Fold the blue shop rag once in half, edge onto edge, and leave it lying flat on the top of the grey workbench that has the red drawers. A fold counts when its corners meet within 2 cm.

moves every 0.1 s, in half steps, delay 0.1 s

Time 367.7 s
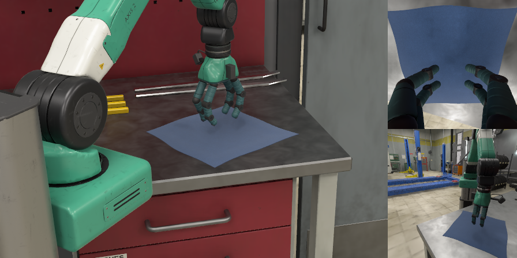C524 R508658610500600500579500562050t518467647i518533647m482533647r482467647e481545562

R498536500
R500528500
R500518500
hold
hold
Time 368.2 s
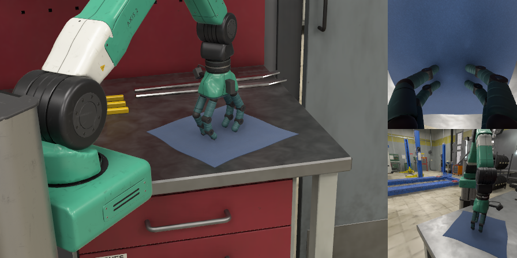C524 R508663610501600500579499562050t518467646i518533646m482533646r482467646e482547564

R500510500
R500504500t500505500i500496500m500496500r500504500
hold
R500502500t500505500i500496500m500495500
Rt500505500i500496500m500496500r500504500
Rt500505500i500496500m500496500r500504500
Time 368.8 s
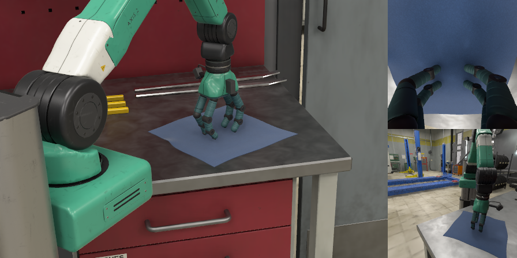C524 R508663610501600500579500562042t518472646i518529646m482529646r482470646e482547563

Rt500505500i500496500m500496500
Rt500505500i500496500m500496500r500504500
Rt500504500i500496500m500496500r500504500
Rt500504500i500496500m500496500
Rt500504500i500496500m500496500r500504500
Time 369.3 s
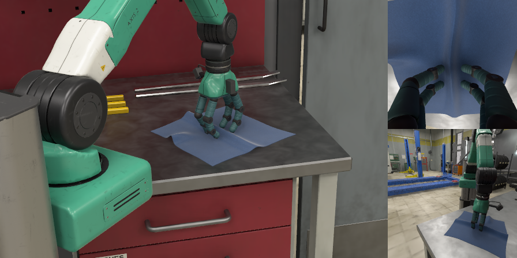C524 R508663610500600500579500562029t518479646i518524646m482523646r482476646e482547563

Rt500504500i500496500m500496500
Rt500504500i500496500m500502500r500503500
Rt500504501i500501501r500503501
Rt500504501r500503501
Rt500504500r500504500
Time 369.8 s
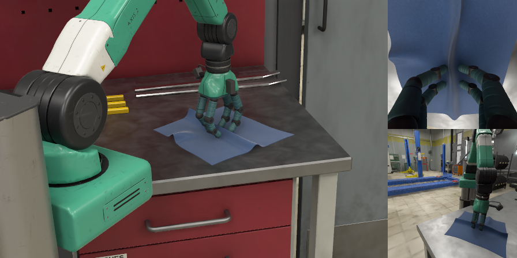C524 R508663610500600500579500562019t518485647i518520646m482523646r482480646e482547563

Rt500505500r500505500
Rt500505500r500505500
Rt500505500r500504500
Rt500505500r500505500
Rt500505500r500505500
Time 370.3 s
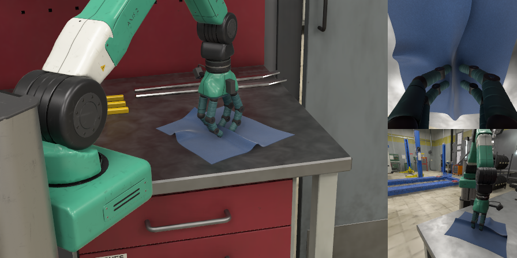C524 R508663610500600500578500562012t518493647i518521647m482524646r482487646e482547563

Rt500505500r500504500
Rt500505500r500505500
Rr500504500
Rr500504500
Ri500501500r500505500
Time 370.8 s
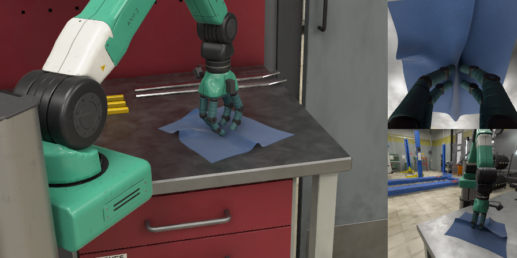C524 R508663610500600500579500562005t518500647i518521647m482524646r482494646e482547563

hold
Rr500505500
Rt500508496i500487496m500488497r500511494
Rt500517490i500474489m500475490r500522486
Rt500522485i500465482m500466483r500528478
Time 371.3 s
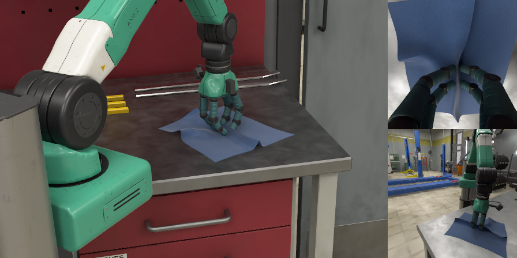C524 R508663610500600500579500562000t518503645i518518646m482519645r482503644e482547563

Ri500467483m500469485r500526480
hold
R500502500
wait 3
R500500500
R500496500
R500492500t500520487i500468484m500470486r500526482
R500492500t500509493i500477490m500478491r500514490
R500494500t500487500i500494498m500495499r500490500
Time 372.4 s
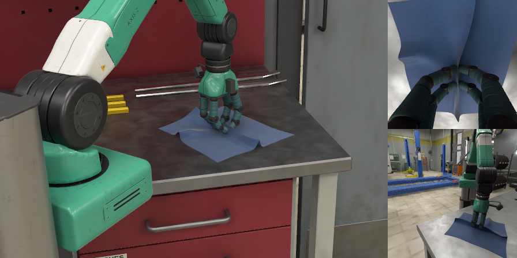C524 R508662610500600500578500562000t518503645i518517645m482518645r482502644e481546563

Rt500475501i500507501m500507501r500473502
R500500500t500491501i500499500m500500501r500494501
Rt500519495i500487495m500487496r500520493
R500500500t500534488i500471487m500471487r500539482
Rt500502502i500500503m500499502r500500503
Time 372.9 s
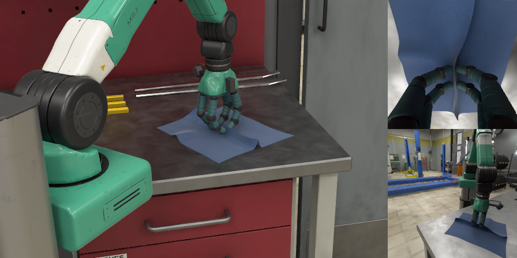C524 R508662610500600500579500562000t518498645i518514644m482514645r482499644e481546563

Rt500502499i500493499m500493499r500503499
Rt500512492i500479491m500478491r500517490
Rt500522486i500468482m500467482r500529480
Rt500523486i500468481m500467481r500530479
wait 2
R500500500500502502500
R502500500496502507500
R505498503491500512500
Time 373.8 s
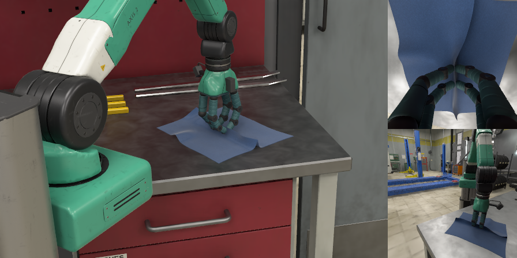C524 R508662610500600500579500562000t518497646i518512645m482513646r482498645e481546563

R507498506486498517500
R508498508485500519500
R509498506485500521500
R511498507485500521500
R510498509485500519500i500468482
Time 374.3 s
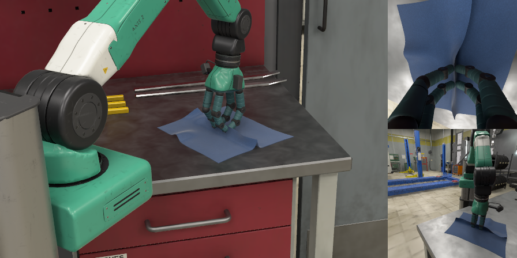C524 R510661611485598488577519561000t518497646i518512645m482513646r482498645e488557566

R506500508486500515500
R503500505491500510500
R502500500
hold
hold
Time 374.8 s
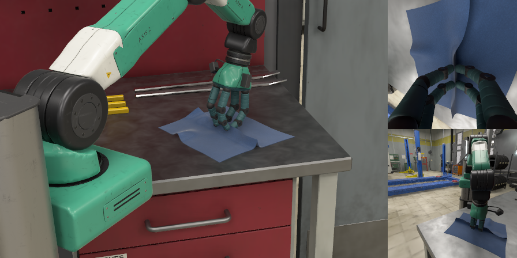C524 R511661612475595481575531559000t518497646i518512645m482513646r482498645e490564568

hold
R501462502494504509500
R503422503488508516500
R499398498488514516500
R486398489491520510500
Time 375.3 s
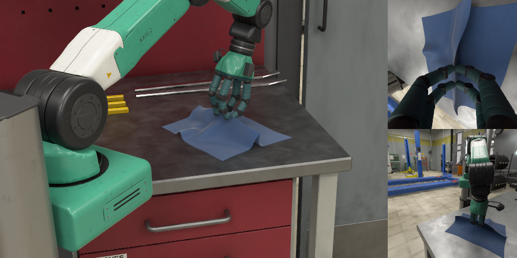C524 R511652612469592478575538555000t518497646i518512645m482513646r482498645e491565568

R466394478497524503500
R452398470503526497500
R450418470504526491500
R462450471505526489500
R501504469504524491500
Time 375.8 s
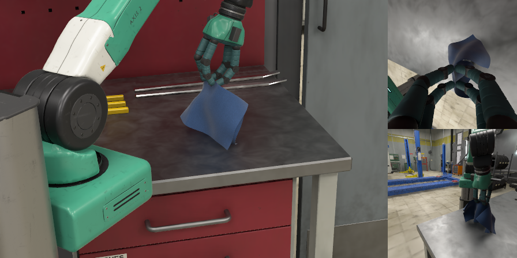C524 R501628606467593486586536536000t518497646i518512645m482513646r482498645e484540557

R541550464501520494500
R567574460500516498500
R572574457500510502500
R571564453499506506500
R570560448496502509500
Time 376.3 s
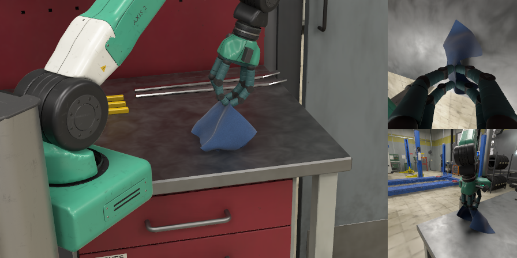C524 R514642596466594490590535526000t518497646i518512645m482513646r482498645e493544553

R567556442495500513500
R561554432494500517500
R555548424496500516500
R550546419497500514500
R543540413498500510500
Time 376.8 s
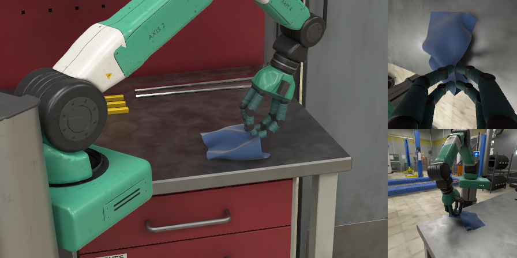C524 R527654582456589488585546524000t518497646i518512645m482513645r482498645e506555549

R538534408496500507500
R530524406500500502500
R525516409500498498500
R515506438
hold
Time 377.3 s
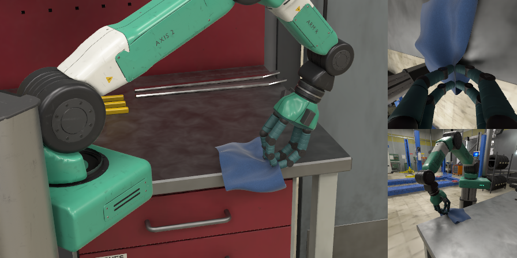C524 R535660558453587487584549525000t518497646i518512645m482513645r482498645e516556537

R501500496
hold
hold
hold
hold
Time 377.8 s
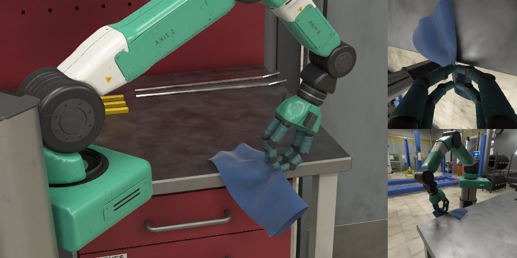C524 R536660558453587487584549525000t518497646i518512645m482513645r482498645e516556537

hold
hold
hold
hold
hold
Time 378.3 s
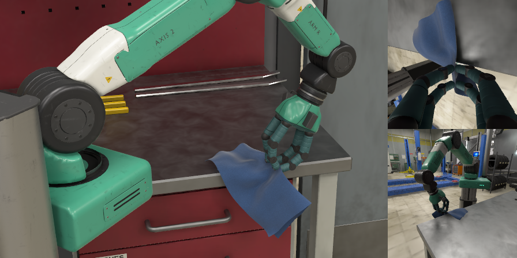C524 R536660558453587487584549525000t518497646i518512645m482513645r482498645e516556537

hold
hold
hold
hold
hold
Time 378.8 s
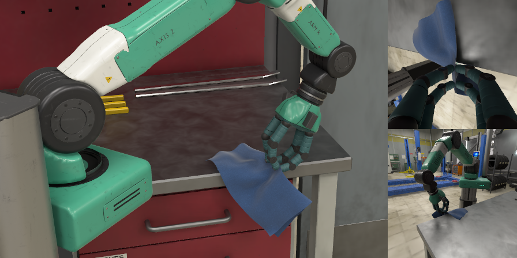C524 R536660558453587487584549525000t518497646i518512645m482513645r482498645e516556537

hold
hold
hold
hold
hold
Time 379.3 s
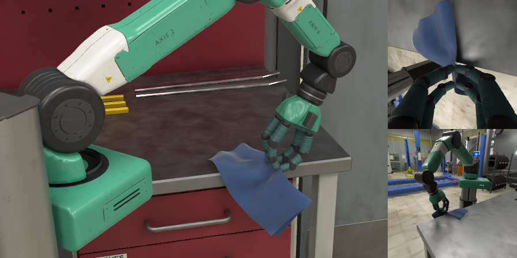C524 R536660558453587487584549525000t518497646i518512645m482513645r482498645e516556537

R492504535502500492500
R486508571503500486500
R478508593503500486500
R480506594502500490500
R481502592
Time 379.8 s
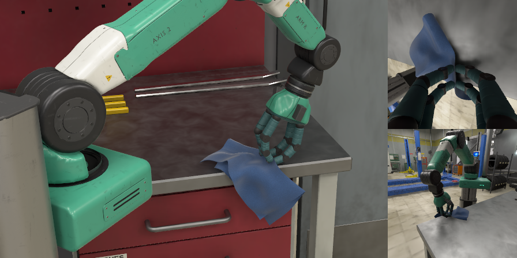C524 R533662573460591488587541525000t518497646i518512645m482513645r482498645e511557545

R479502592503502497500
R476502593
R475502591501500496500
R469502587500500498500
R465500588
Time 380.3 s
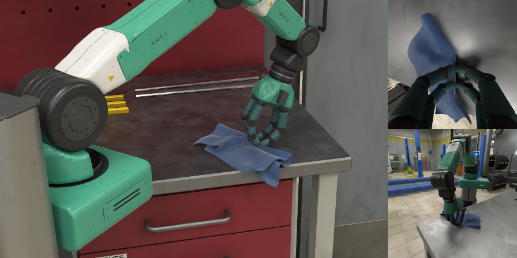C524 R527662595463592489589539525000t518497646i518512645m482513645r482498645e505564557

R462500585
R458502585
R454502584
R454500575
R474500531
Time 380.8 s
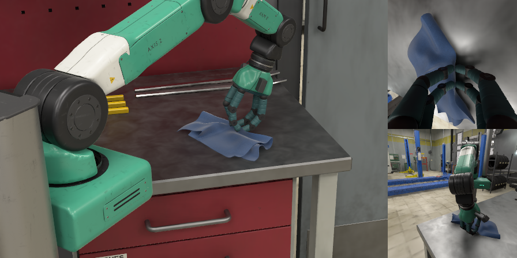C524 R517662616463592489589539525000t518497646i518512645m482513645r482498645e498574567

R498500483
R515500452
R518500449
R512502468
R506500485
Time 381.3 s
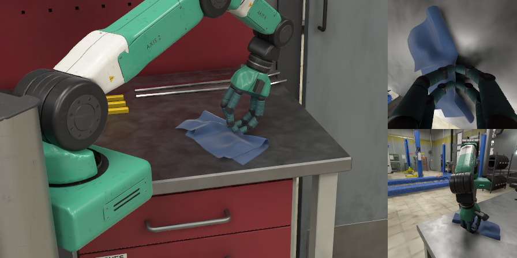C524 R518662609462592489589539525000t518497646i518512645m482513645r482498645e499568564

hold
hold
R513500470
R526500440
R536500418
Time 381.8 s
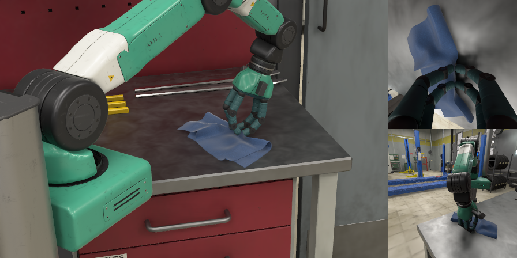C524 R520662603463592489589539525000t518497646i518512645m482513645r482498645e501565561

R536500418
R535500422
R537500420
R537500420500500502500
R534500424499500504500
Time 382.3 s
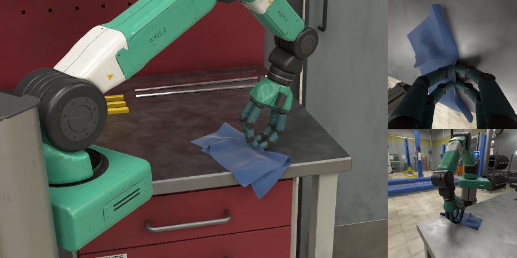C524 R529662584462592490588539525000t518497646i518512645m482513645r482498645e507559550

R522498452
R509498479
R500500498
hold
hold
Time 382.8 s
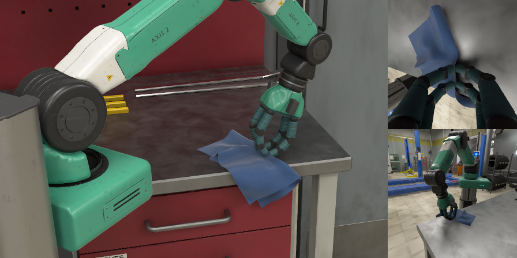C524 R532662577461591489588541525000t518497646i518512645m482513645r482498645e510557547

hold
hold
hold
hold
hold
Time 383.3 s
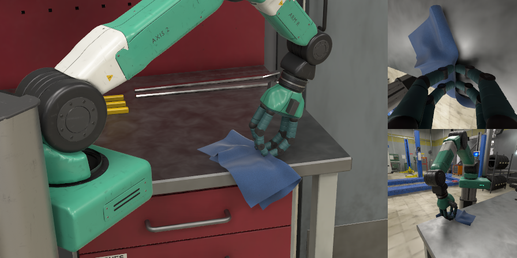C524 R532662577461591489588541525000t518497646i518512645m482513645r482498645e510558547

hold
hold
hold
hold
hold
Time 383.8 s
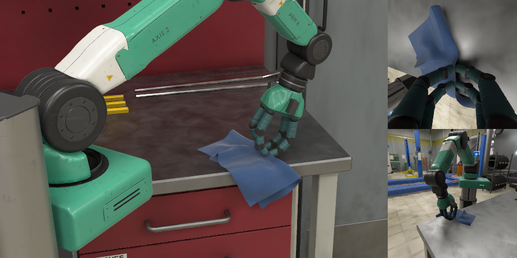C524 R532662577461591489588541525000t518497646i518512645m482513645r482498645e510558547

hold
hold
hold
hold
hold
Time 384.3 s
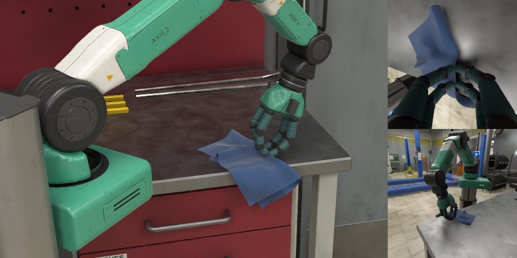C524 R532662577461591489588541525000t518497646i518512645m482513645r482498645e510558547

hold
hold
hold
R509500471500500502500
R516498440497500503500
